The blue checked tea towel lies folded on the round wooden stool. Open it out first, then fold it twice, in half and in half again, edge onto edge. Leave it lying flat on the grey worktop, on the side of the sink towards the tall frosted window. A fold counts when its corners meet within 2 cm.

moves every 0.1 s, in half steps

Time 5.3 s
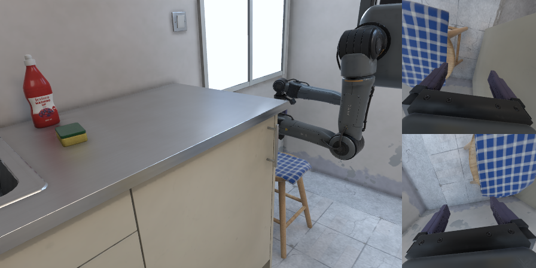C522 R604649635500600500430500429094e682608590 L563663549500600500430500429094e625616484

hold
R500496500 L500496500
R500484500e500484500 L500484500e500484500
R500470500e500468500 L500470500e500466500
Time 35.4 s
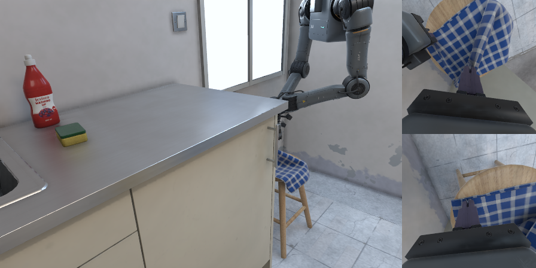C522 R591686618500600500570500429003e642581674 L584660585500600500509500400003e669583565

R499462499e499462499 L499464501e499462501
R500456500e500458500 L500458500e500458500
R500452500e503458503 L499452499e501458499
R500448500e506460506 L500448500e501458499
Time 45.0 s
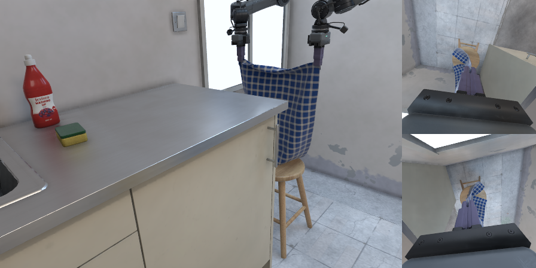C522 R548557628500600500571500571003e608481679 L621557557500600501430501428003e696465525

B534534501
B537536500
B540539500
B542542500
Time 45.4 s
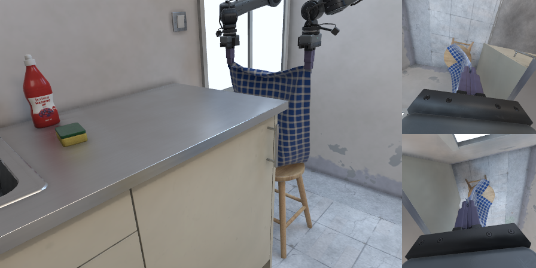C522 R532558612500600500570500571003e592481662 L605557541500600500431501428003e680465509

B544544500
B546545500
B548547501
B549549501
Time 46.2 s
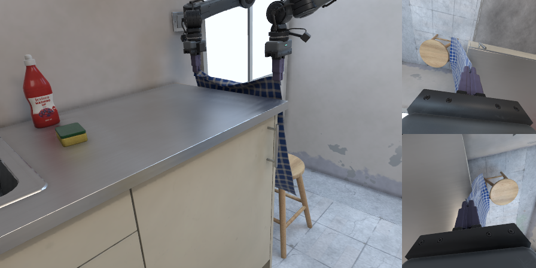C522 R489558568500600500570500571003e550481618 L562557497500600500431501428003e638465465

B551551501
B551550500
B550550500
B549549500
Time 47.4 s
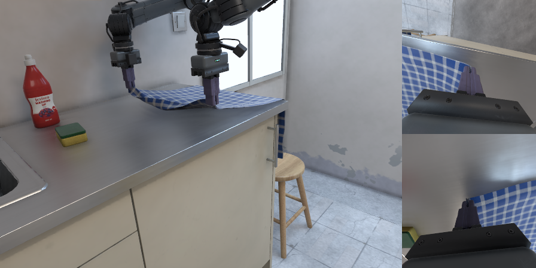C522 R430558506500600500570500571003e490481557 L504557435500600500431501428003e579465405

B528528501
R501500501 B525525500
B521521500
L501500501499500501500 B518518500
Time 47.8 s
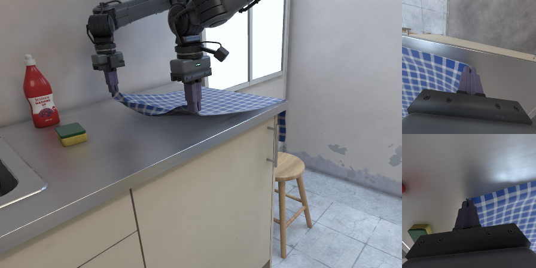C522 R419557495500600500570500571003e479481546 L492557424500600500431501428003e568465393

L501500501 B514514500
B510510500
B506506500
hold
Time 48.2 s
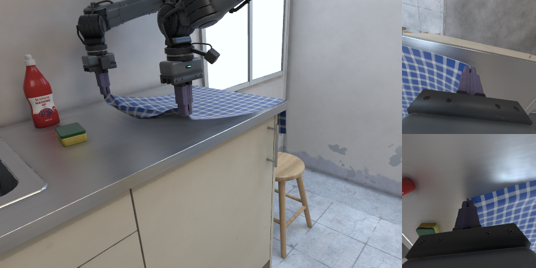C522 R415557490500600500570500571003e475481541 L488557419500600500431500428003e563465386

hold
hold
hold
hold
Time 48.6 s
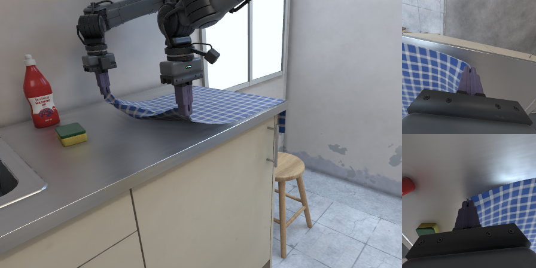C522 R415557490500600500570500571003e475481541 L488557419500600500431500428003e563465386

hold
hold
hold
hold
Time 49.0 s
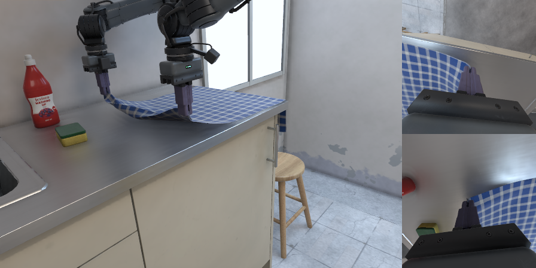C522 R415557490500600500570500571003e475481541 L488557419500600500431500428003e563465386

hold
hold
hold
hold
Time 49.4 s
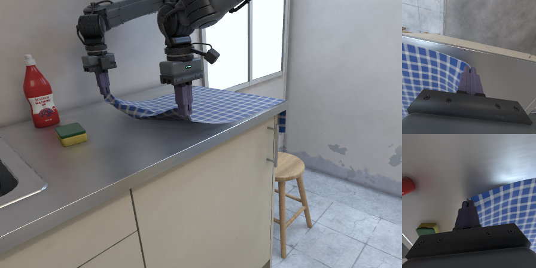C522 R415557490500600500570500571003e475481541 L488557419500600500431500428003e563465386

hold
R486512486494500506500 L486514486
R472526471490500510500 L472530471
R464534466486500514500 L462538464
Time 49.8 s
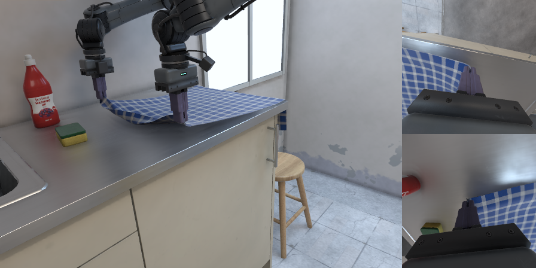C522 R411561486495600495570507571003e472480542 L484561415500600500431500428003e561467389

R461538460483502517500 L458540457500502500500
R459540458483502517500 L457544456
R458538460483500517500 L458542457
R464532466484500515500 L464534466
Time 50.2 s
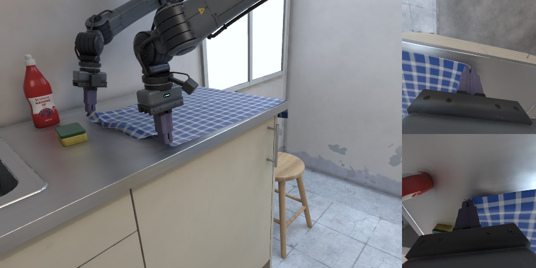C522 R402570477484597483569523569003e468478541 L475571406500600500430500428003e553474393

R472524474490500513500 L475526474500502500500
R486512486494500508500 L486514483
L496504493500500500500
hold
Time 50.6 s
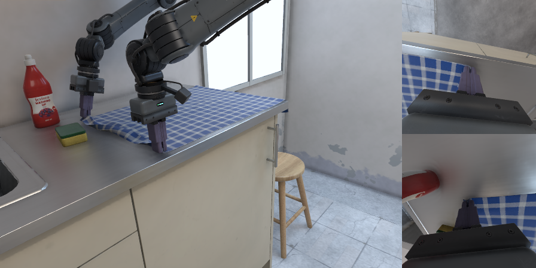C522 R399572474479596479567529568003e467477539 L472573403500600500430500429003e549476392

hold
hold
R500502500500500500535 L500500500500500500521
hold
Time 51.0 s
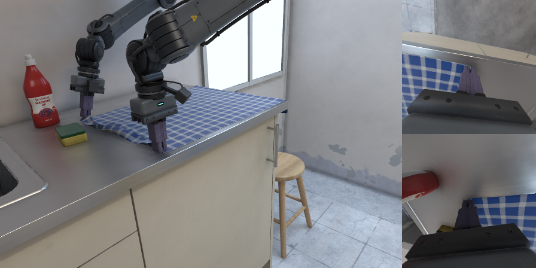C522 R399572474479596479567529568003e467477539 L472573403500600500430500429003e549476393

hold
hold
hold
hold
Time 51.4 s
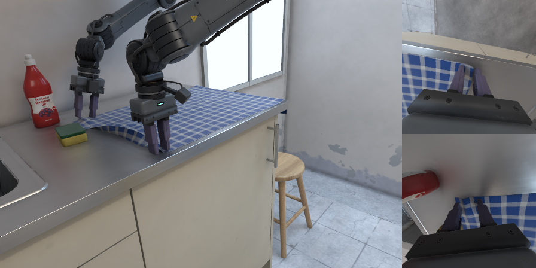C522 R399572474479596479567529568038e467477539 L472573403500600500430500429024e549476393

hold
hold
hold
hold
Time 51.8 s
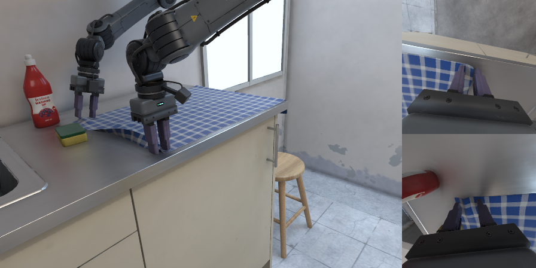C522 R399572474479596479567529568038e467477539 L472573403500600500430500429024e549476393

R499492499499502499500 L489502486
R499482496500502497505 L478502471
R497478497 L471500464
R499478499500500500504 L467500463
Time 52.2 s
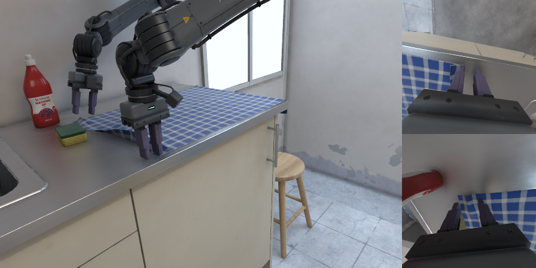C522 R399568474480596479568529567043e467477540 L467574397500600500430500429024e546478393

R500478503 L467500463
R501476501 L468496467500500500508
R503474503503500497500 L480478483
R504470501503500494506 L499458501500500500520
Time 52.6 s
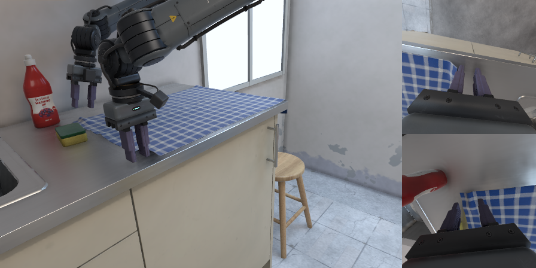C522 R399563474481596481569527568042e468478542 L462570392500600500430500429029e540481394

R503468503506500494500 L515442519
R503470503507500493508 L522436529499500499513
R501476501506498494500 L522446526
R501484501504500496500 L514462517
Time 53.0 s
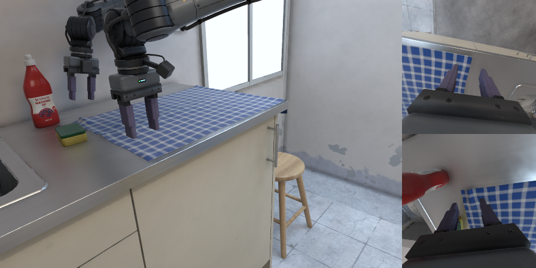C522 R400557475485598485569522569050e467477541 L466558397500600500430500429049e545481405

R501492501503500497500 L508480509
hold
hold
hold
hold
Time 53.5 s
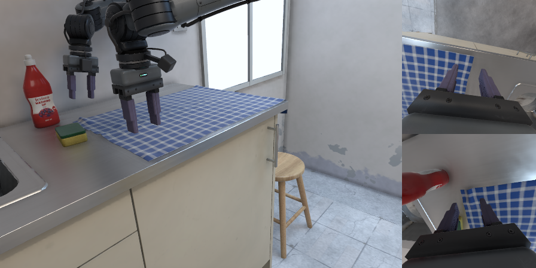C522 R400556475486598485569520569050e467477540 L467556397500600500430500429049e546481409

B494499502
B483496506
B471492510
B460488514
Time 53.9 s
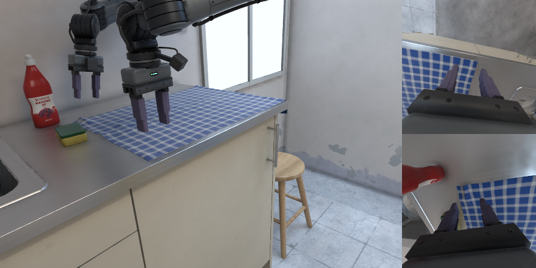C522 R406556475486598485568520570050e472477541 L474556398500600500431500427049e553481411

B451486517
B445484520
B441483521
B440483521
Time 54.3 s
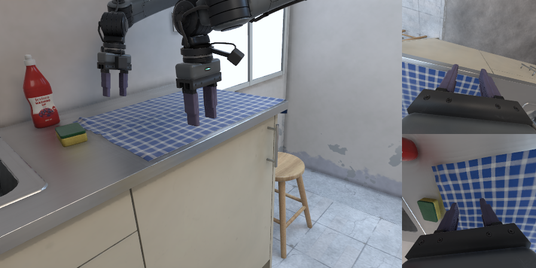C522 R430556476487598484564520574050e492477546 L503556403500600500436500424049e581481421

B442483520
R500500500 B446484519
B452486517
B460489515
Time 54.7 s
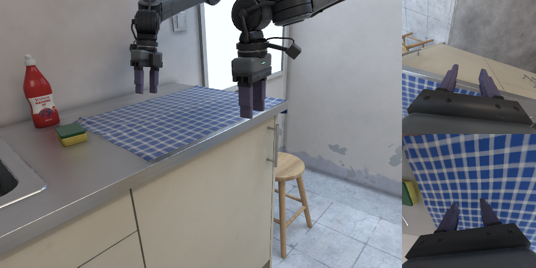C522 R455556479488598484559520578050e512477552 L532556411501600500440500420049e608481433

B471492511
B482495506
hold
hold
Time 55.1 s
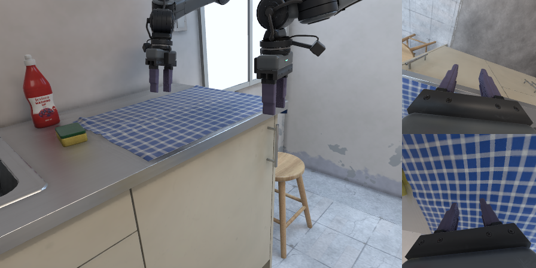C522 R464556480488598483558520579050e519477555 L542556414500600500442500419049e618481437

hold
hold
hold
hold
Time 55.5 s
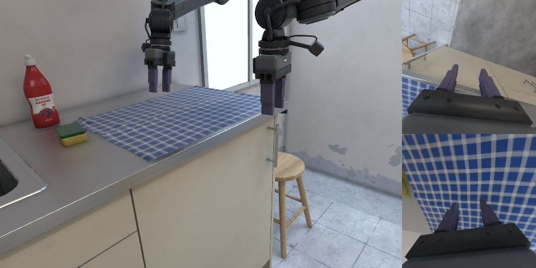C522 R463556480488598483558520579050e519477554 L541556413500600500442500419049e617481437

R499500504 L497500503
R493504524503502497500 L488504522500502500500
R485510548504506496500 L477510545500506500500
R474514573509508494500 L464514569500508500500
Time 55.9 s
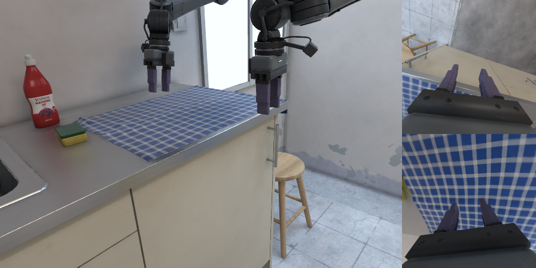C522 R462557483489598485559519579050e519477556 L539557417501600500441500419049e618481434

R471518590510508493500 L455516586500508500500
R466518597510510490500 L451518593501510501500
R468520601510510490500 L452520594501510501500
R468518596511510492500 L454518590501510501500
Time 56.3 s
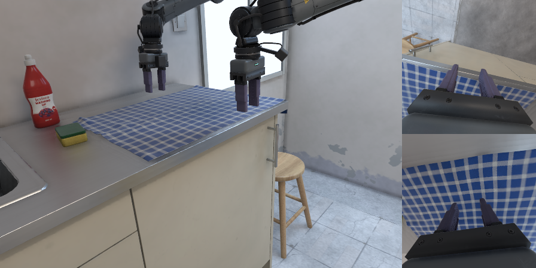C522 R455561506495600493566508575050e515475562 L528561438501600500435500424049e610483425

R472518592511510492500 L457516584501510501500
R477512570507508493500 L464512566500508500500
R484508549504504496500 L477508545500506500500
R493504521 L491504523
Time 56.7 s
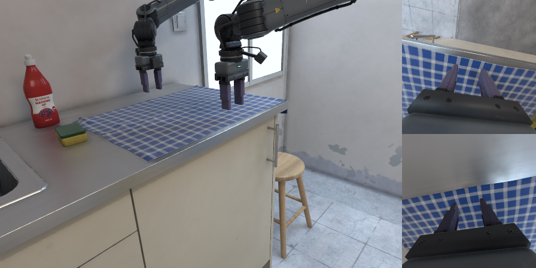C522 R450564522500600499570501571050e511472565 L521564453500600500430500429049e600485423

R500502506 L497502506
hold
hold
R498520507503502500500 L506518500
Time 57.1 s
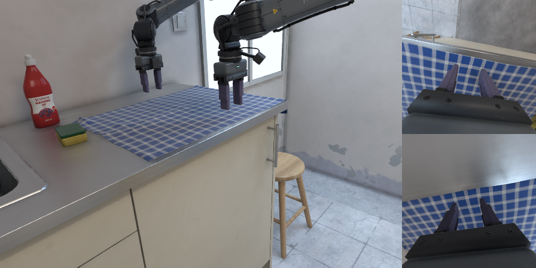C522 R449564523500600499570500571050e511472565 L520565454500600500430500429049e599485423

R498538513 L511536497
R500540508 L510540496
R499534504 L503534497
R497520500 L500520500
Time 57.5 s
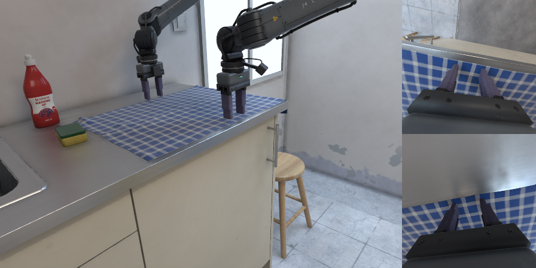C522 R449573525500600501571499570050e509471562 L522573453500600500430500429049e597485419

L500506500501500501500
hold
R501500501
L500500500
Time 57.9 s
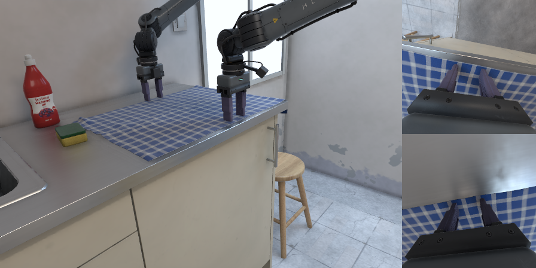C522 R449573525500600501571500570050e509470562 L522573453500600500430500429049e597485419

R500504500 L500502500
R500508500 L500506500
R500508500 L500506500
R500508500 L500506500
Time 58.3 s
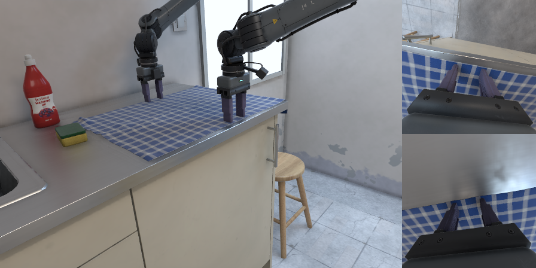C522 R449575525500600501571500571050e509470561 L522574454500600500430500429049e596485418

R501510501 L500506500
L500508500
hold
L501508499
R504508501
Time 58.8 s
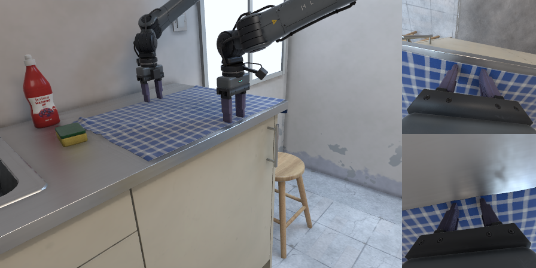C522 R449575525500600500571500571050e509470561 L522575454500600500430500429049e596485418

hold
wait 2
R504506501500500500490 L501506499500500500490
R504506501500500500490 L501506499500500500490
R503508500501500499490 L501506499500498500490
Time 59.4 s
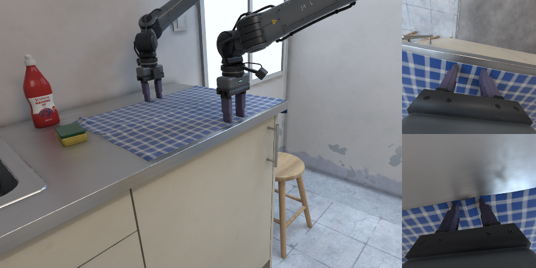C522 R449575525500600501571500571040e509470561 L522575454500600500430500429048e596485418

R503508500501500499490
R504506501500500500490 L503506500500500500490
R504508501500500500490 L503506500500500500490
R504508501500500500490 L503506500500500500490
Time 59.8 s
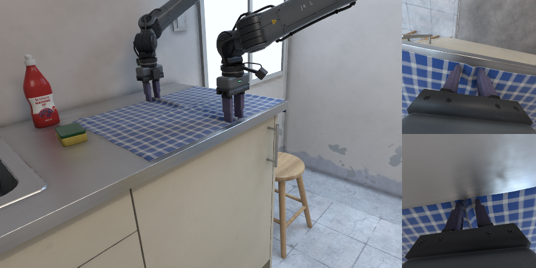C522 R448575525499600501571500571028e509470561 L521575453500600500430500428040e596485418

R506506503500500500490 L503506500500500500490
R506508503500500497490
R504508501500500497490 L503506500500500500490
R506506500500500500491 L504506499500500500490
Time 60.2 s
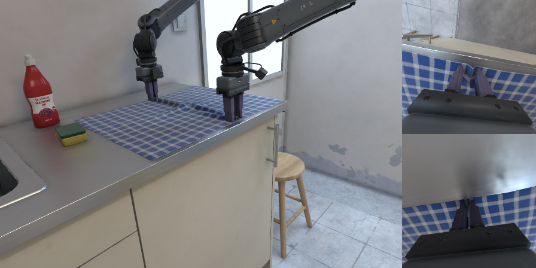C522 R448575525500600500571500571009e508470561 L521575454500600500430500428030e596485418

R507508502500500500495 L504506499500500500490
hold
hold
L503506500500500500490
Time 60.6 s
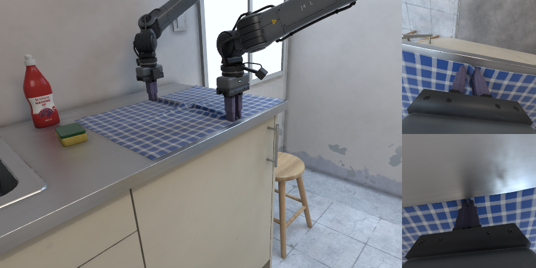C522 R448575525500600500571500571003e509470561 L521575453500600500430500428013e596485418

L503506500500500500490
L504506499500500500495
L504506499500500500495
hold
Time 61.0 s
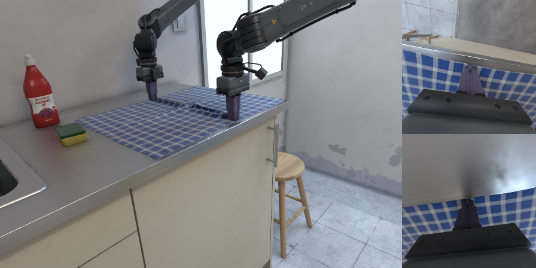C522 R448575525500600500571500571003e509470561 L521575453499600500430500428003e596485418

hold
hold
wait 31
R506486503 L506486500
R504466501 L504466501
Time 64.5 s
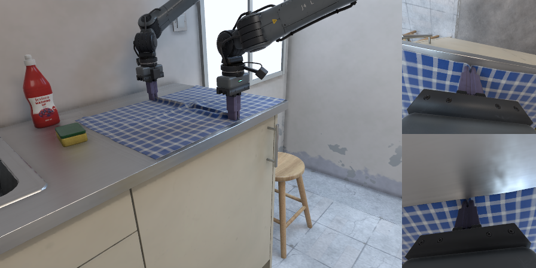C522 R449573525500600500571500571003e509470562 L522573453500600500430500428003e597485418

R500448500 L499448501
R496440496 L496440496
R492436489497500503500 L493438487497500503500
R485436479494500506500 L486436477491500506500
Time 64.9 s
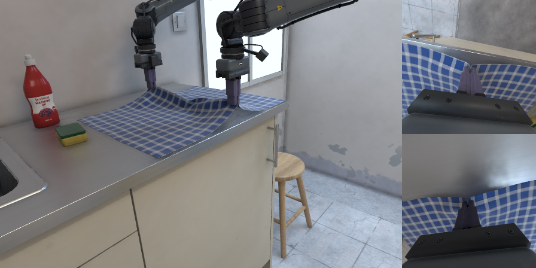C522 R448560524499600500571501571003e511471567 L521561452498600500430499428003e602485423

R476430467490500510500 L476430467487502510500
R468424459486500514500 L469424457487500513500
R467422454484500513500 L468422453486500514500
R467422454484500513500 L468422453486500514500
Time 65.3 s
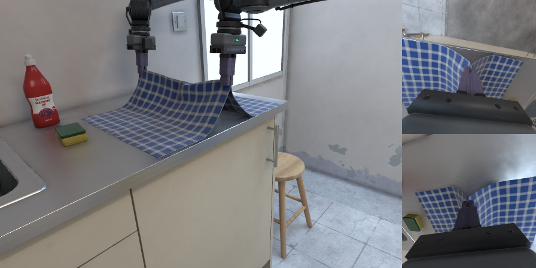C522 R442544515490599490570514570003e511471568 L515544444489599490431485429003e604484421

R464422451486500514500e497500489 L467422452483500514500
R467424454486500514500 L468422453483500514500
R468426456486500514500 L469426454486500514500
R471432461487500513500 L472432460487500513500
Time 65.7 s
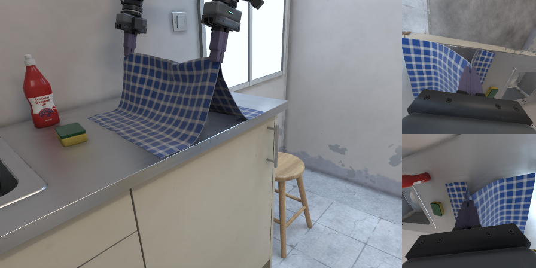C522 R435527505479596479568530567003e509470565 L508527433479595479433470432003e602483417

R478448469490500510500 L478448469490500510500
R485466479493500507500 L485466479494500506500
R493484490 L493484490497500503500
hold
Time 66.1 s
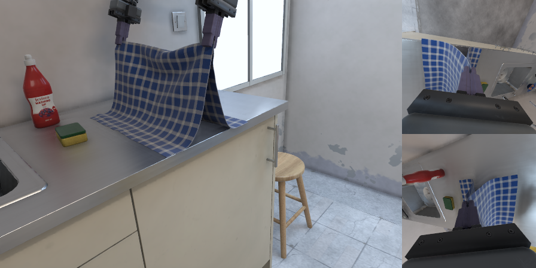C522 R431518500474593474566537566003e508469564 L505518428474593474435463434003e601484416

R500500500
L500500500
hold
hold
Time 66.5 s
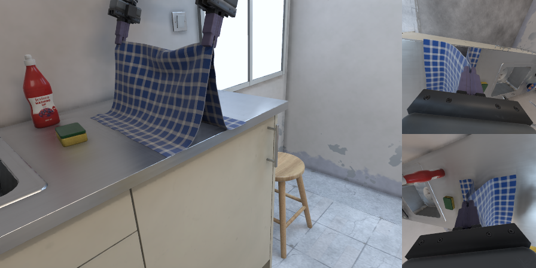C522 R431518500474593474566537566003e508469564 L505518428474593474435463434003e601483416

B499499500
B494496500
B487491500
B480485500
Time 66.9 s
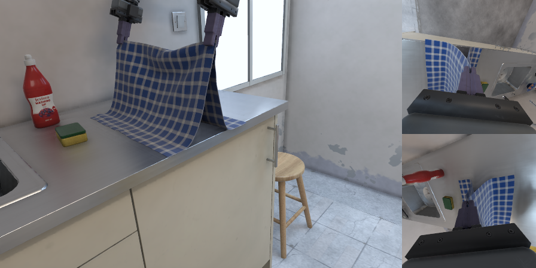C522 R433518502474593474566537566003e510469566 L507518430474593474435463434003e603483418

B474481500
B468477500
B463474500
B458470500
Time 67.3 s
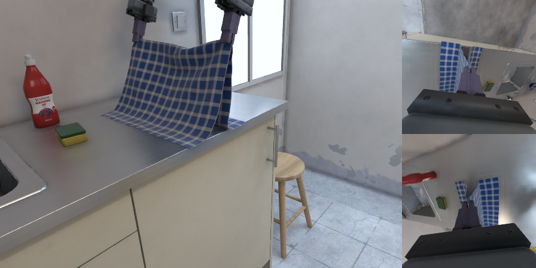C522 R445518515474593474566537566003e521469578 L519518442474593474435463434003e615483430

B454467500
B451465500
B448463501
B446461501
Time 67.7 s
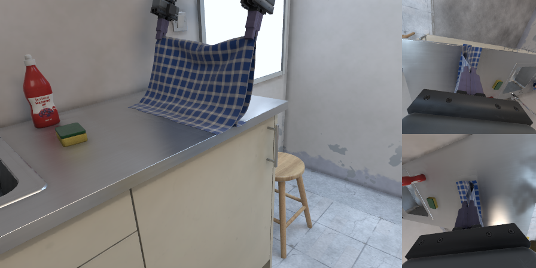C522 R463518534474593474566537566003e540469597 L537518462474593474435463434003e633483450

B444460500
B443460500
B444460500
B445461500
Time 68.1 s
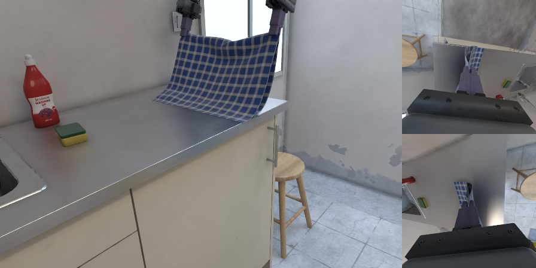C522 R485518556474593474566537566003e561469620 L559518484474593474435463434003e655483472

B447462500
R500500500 B449464500
B452466500
B456468500
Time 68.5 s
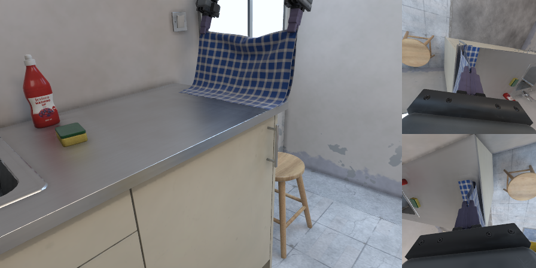C522 R502518574474593474566537566003e581469640 L576518502474593474435463434003e675483492

B460471501
L499500499 B465475501
B470479500
B477483500
